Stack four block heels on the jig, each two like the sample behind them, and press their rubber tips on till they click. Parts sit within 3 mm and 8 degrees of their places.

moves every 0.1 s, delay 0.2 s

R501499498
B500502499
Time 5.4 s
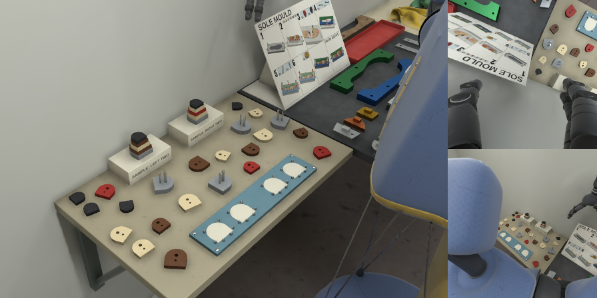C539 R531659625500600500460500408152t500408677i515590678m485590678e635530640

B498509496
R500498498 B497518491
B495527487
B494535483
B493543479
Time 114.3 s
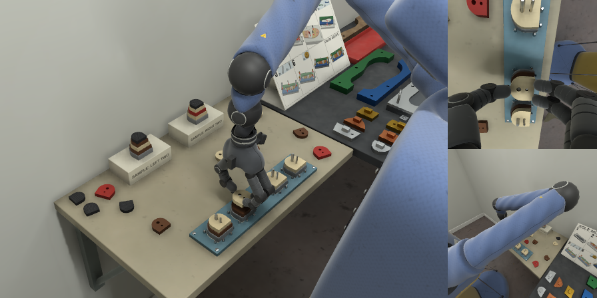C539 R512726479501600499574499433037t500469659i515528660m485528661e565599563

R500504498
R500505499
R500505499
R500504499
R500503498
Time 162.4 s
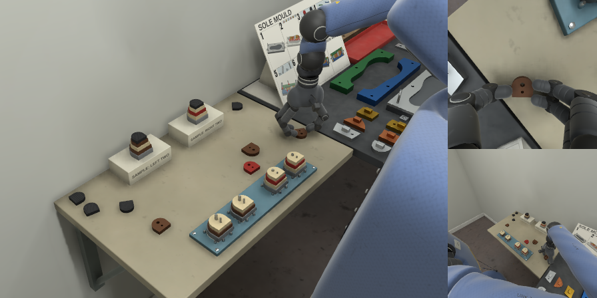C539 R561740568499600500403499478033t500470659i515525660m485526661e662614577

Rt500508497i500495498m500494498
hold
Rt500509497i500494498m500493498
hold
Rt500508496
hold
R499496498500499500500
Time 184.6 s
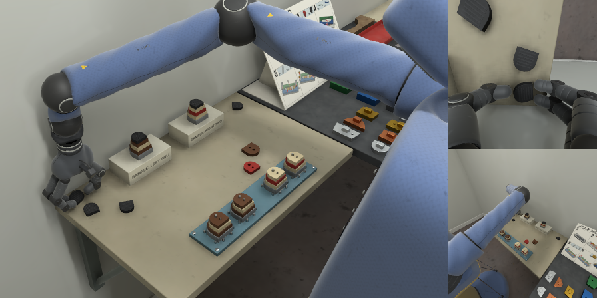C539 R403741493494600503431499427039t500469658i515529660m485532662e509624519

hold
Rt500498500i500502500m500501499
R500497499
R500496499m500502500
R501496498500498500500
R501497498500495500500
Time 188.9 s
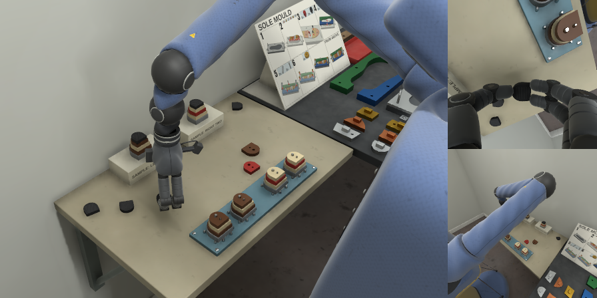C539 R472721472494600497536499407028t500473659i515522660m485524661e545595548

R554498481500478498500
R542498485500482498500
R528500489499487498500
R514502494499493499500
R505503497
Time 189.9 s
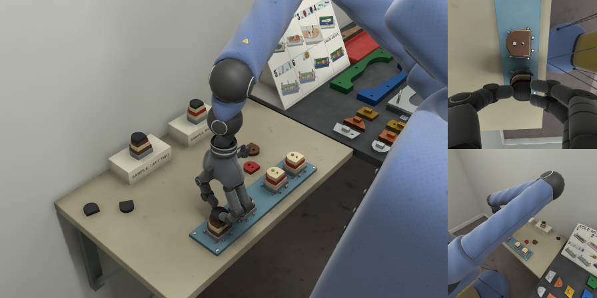C539 R499723463498600494568497427028t500473659i515522660m485524661e551593553

hold
hold
R499499498
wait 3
R500500499
R500502500500498501500
R499502500
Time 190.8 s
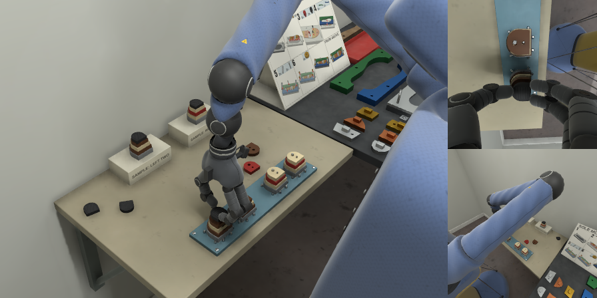C539 R499723463498600494568497427028t500473659i515522660m485524661e551593552

R499502499e501501501
R500502498t500509496i500495499
R500502497
R500502498
R500504499
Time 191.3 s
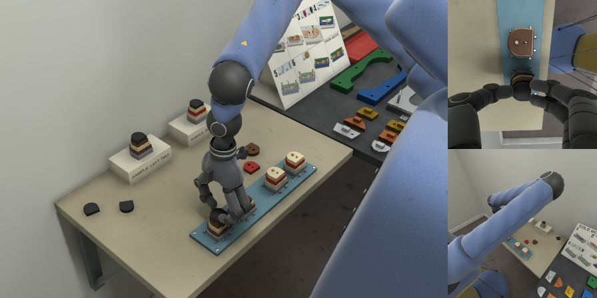C539 R499724463497600494569498428028t500473659i515522660m485524661e551594553

R500504499
R500503498
R500503498
hold
R500503498500500500500
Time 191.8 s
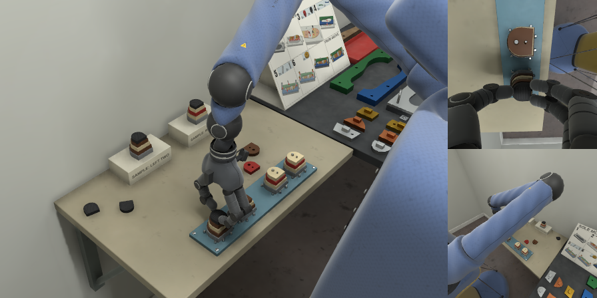C539 R498726463497600494569498428028t500473659i515523660m485525661e550595553

hold
Ri500494498
R500502498t500504498i500497499m500496498
R500501498t500499500i500500501m500500501
R499500498t500498500i500502500m500502500
Rt500497500i500503500m500503500
R496495499t500496500i500505500m500505500
R492488500i500505500
R481487503501501500500t500499500
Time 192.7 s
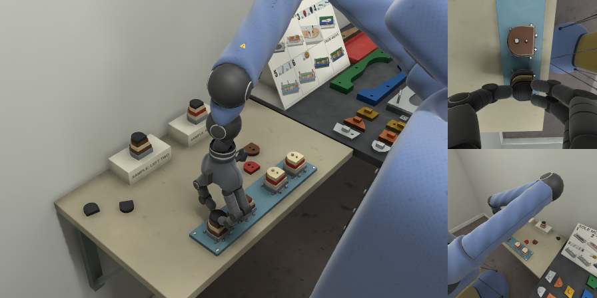C539 R498725463497600494569498428034t500470659i515525660m485527661e550594553

R467491507501503500500m500500499e493495493
R453496510501503499500t500501500e485499489
R443499512501504499500e479503486
R439503513501504500500e475507484
R439507513502504500500
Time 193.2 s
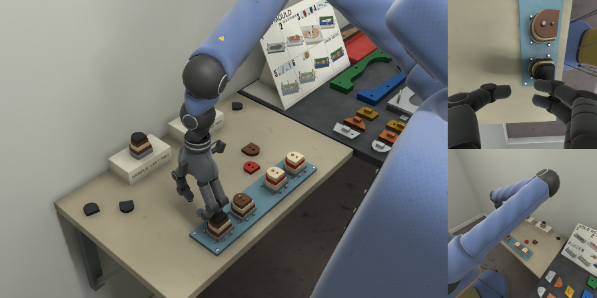C539 R478722468498600495566497425037t500469658i515529660m485529660e544592547

R439509513502504500500
R437511513502504500500
R436513514502504500500e466516473
R436514515502504501500e466515470
R439514514502504501500
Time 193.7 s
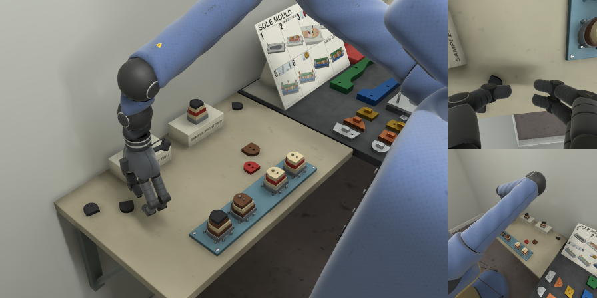C539 R444727475500600497560497420037t500470658i515529660m485529660e527599535

R441512512502504501500
R450511510502504501500
R460510508502503501500
R475508506
R488507502501501501500
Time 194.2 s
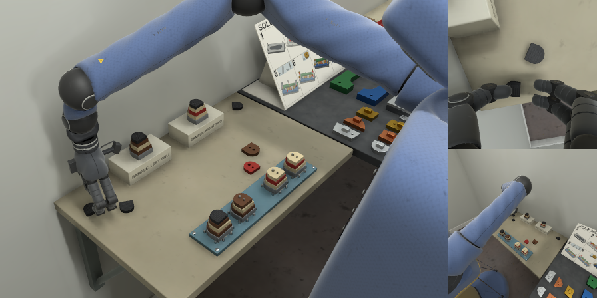C539 R416734482501600498555498416037t500470658i515529660m485529660e512608518

R497506500
hold
R501501500
hold
hold
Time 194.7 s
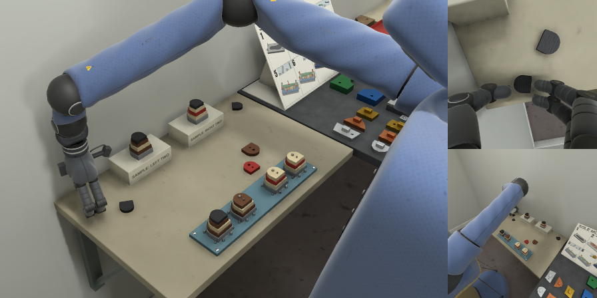C539 R413737483501600499554499416037t500470658i515529660m485529660e509611516

hold
hold
hold
R501498499
R501498500
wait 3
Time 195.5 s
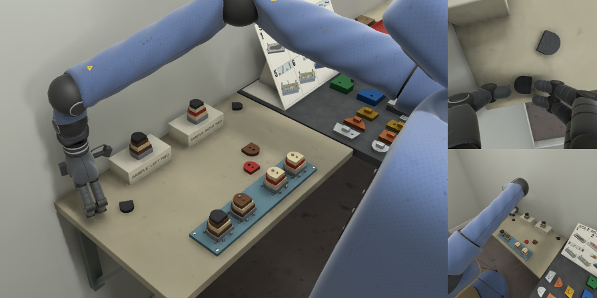C539 R413737483501600499554499416037t500470658i515529660m485529660e510611516

R501503499
R502506498
R502508498
R501507499
R501504499
R501501499
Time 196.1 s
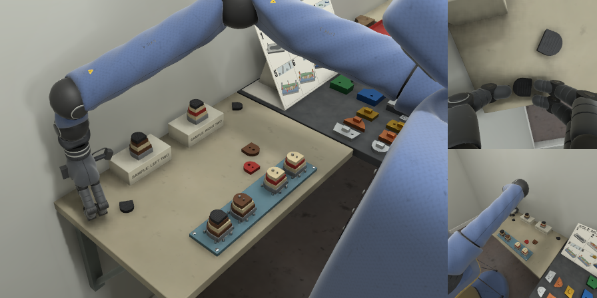C539 R413740483501600499554499416037t500470658i515529660m485529660e509613517

hold
hold
Rt500505500i500495500m500495500
hold
Ri500495500m500495500
Rt500503500i500495500m500495500
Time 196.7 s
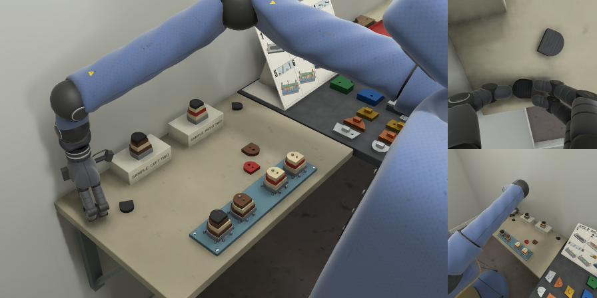C539 R413741483501600499554499416030t500473658i515526660m485526660e509613517

Rt500499499i500499499m500499499
Rt500502498i500497498m500497498
Rt500505497i500495497m500495497
Rt500506497
Rt500508497i500494498m500494498
hold
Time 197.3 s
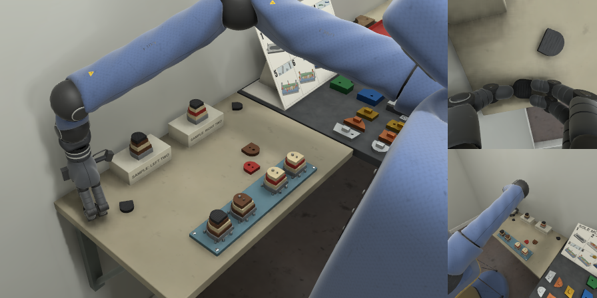C539 R413740483501600499554499416028t500473658i515524660m485524660e509613517

R501497499
R503494499i500493498
R509486499500499500500e505490504
R519476499e512480510
R532470499500498500500
R546470498500496500500
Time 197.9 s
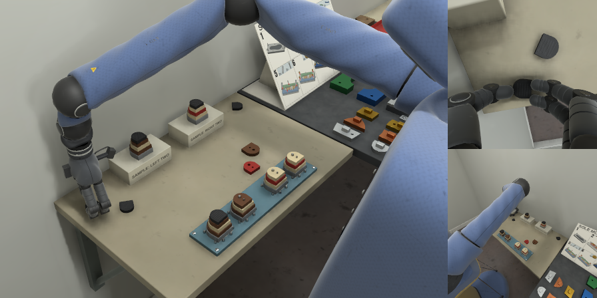C539 R417735483500600499555499416028t500473659i515524661m485524660e513607520

R557472497500495500500
R565477495500495499500
R568483494499495498500e538482532
R567489494499495498500e537486530
R567494495499495498500e536490528
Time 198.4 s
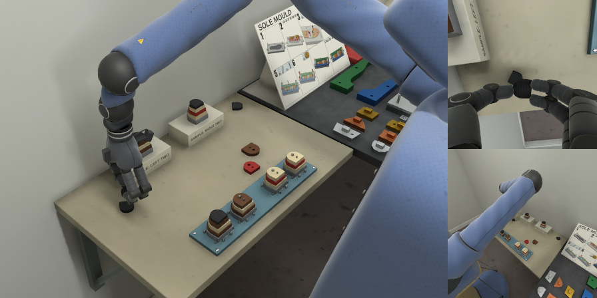C539 R447722482499600500561500421028t500473659i515524661m485524660e532594537

R566498496500495498500
R567500497500495498500
R568500497499495499500
R567500497499495499500e537497523
R566500496500495498500e533496519
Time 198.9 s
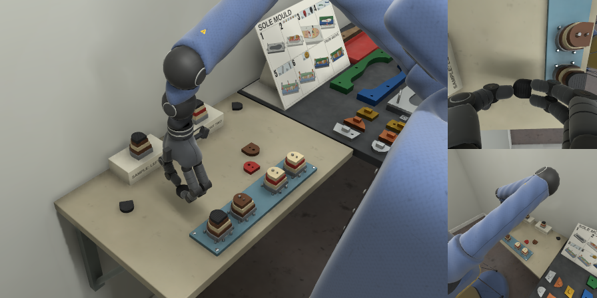C539 R482721480499600500568500427028t500473659i515524661m485524660e552590551

R557501495500496498500e528498516
R547502497500496498500
R532502498
R519501498
R508501498499499499500
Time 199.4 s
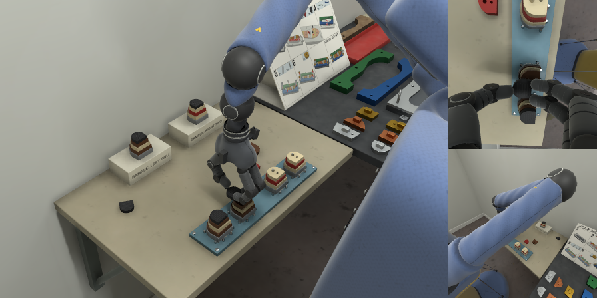C539 R510722480500600500573500432028t500473659i515524661m485524660e565588559

R502501498
hold
R500500497
hold
hold
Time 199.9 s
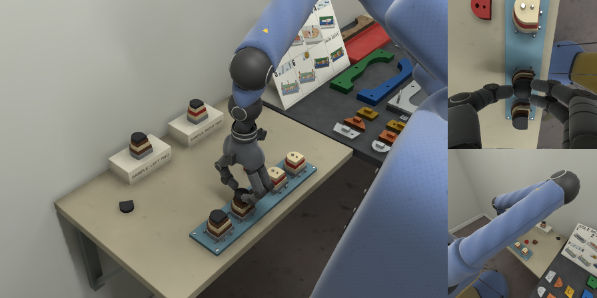C539 R512723479501600499574499433028t500473659i515524661m485524660e566589560

hold
hold
hold
hold
R499499498
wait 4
R501500499
R501501499
R500502500
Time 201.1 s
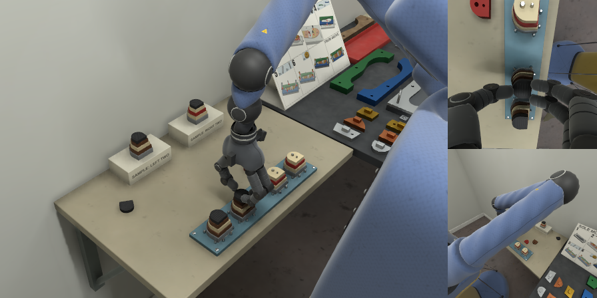C539 R512723479501600499574499433028t500473659i515524661m485524660e566589560

hold
R500502499
R500503498i500493496
R501504498
R500504498
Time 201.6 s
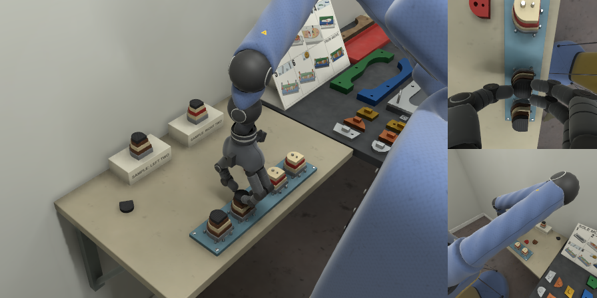C539 R512725479501600499574499433028t500473659i515524661m485524660e565591560

R500504498
hold
R500503499
hold
hold
R500501499t500504499i500496499m500497500
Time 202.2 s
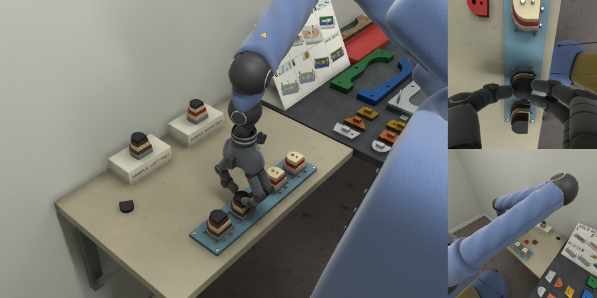C539 R512726479501600499574499433028t500473658i515524660m485524660e565591560

R499499499t500500501i500499500m500499500
Rt500498500i500501500m500501500
R499497498501499500500t500497500i500503500m500503500
R494492499501494500500t500496500i500504500m500504500
R487487500500487500500i500504500m500504500e500489495
R475490500500475500500t500499500e492490491
R464496500500465500500e482495488
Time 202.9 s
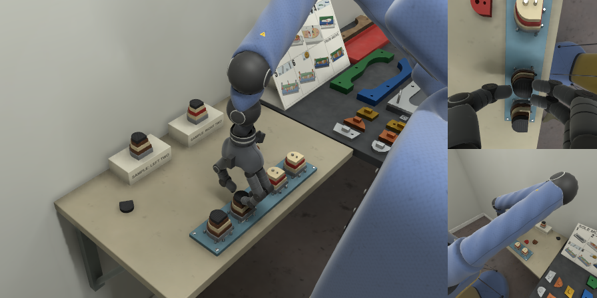C539 R510724480501600500578499437035t500470659i515527660m485527660e564589559

R458500502500459500500e479498487
R457501504500457500500e478497485
R457504504500456501500e476490479
R455505503500456501500e473489476
R455506503501457501500e473495477
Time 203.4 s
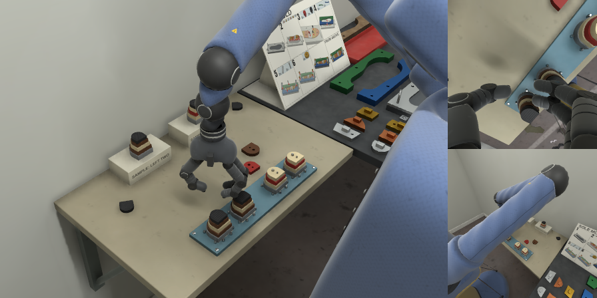C539 R490723481502600500600498501037t500469659i515529660m485529660e552584549

R455508503500457501500e473500478
R454510503500456501500
R455510503500456501500
R454510503500456501500
R454510502500455501500e472500472
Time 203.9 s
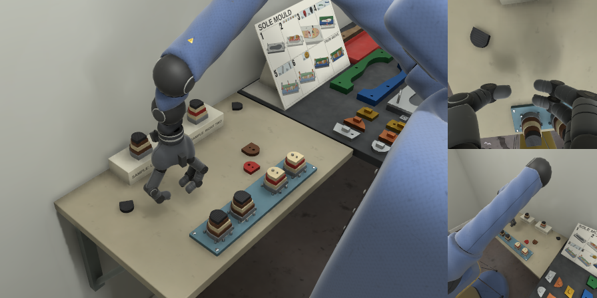C539 R466728483502600501568498573037t500469659i515529660m485529660e537583536

R454510501500454502500e471499468
R458510501500458502500
R464510503500464501500
R476508503501476501500
R488506502501487501500
